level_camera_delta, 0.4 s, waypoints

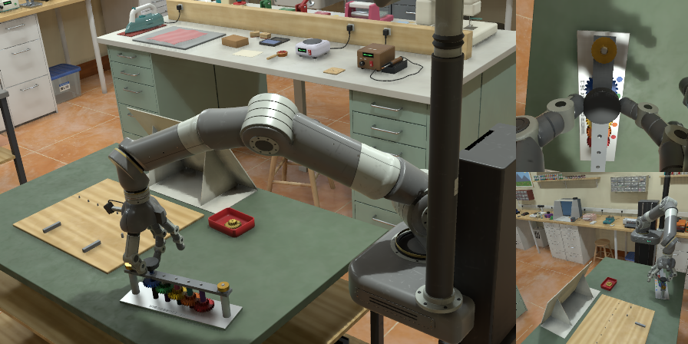R -345 922 1461, 0 100 0, 46 -1 89, 38, tips 0 -32 176, 30 96 176, 0 29 178, -30 95 176. Base. Camera 1042, -4 43 90, 100 8 0

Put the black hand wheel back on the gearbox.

R501511500499500500485t500514496i500500500m500478493r500500500 B500500500
